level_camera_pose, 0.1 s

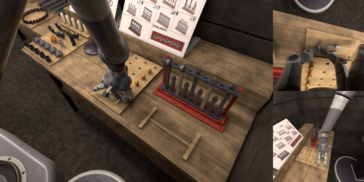R -114 631 463, -6 100 4, -87 -8 49, 10, tips 0 -18 176, 30 124 157, 0 16 179, -30 125 157. Base. Camera 668, -5 79 62, 100 6 0
R471658366494600504413492549010t500500500i500500500m500500500r500500500 B500500500

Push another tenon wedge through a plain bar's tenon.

R471658366493600504413492549000t500503498i500498502m500493497r500497503
